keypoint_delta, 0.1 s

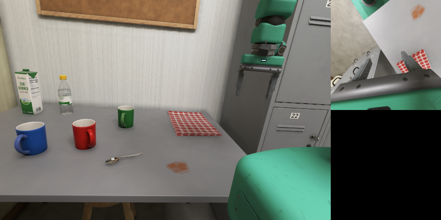R 297 101 552, 1 100 0, -97 0 24, 83. Camera 362, 2 31 95, 100 -8 0

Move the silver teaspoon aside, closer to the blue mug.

R452520496491501495507500507
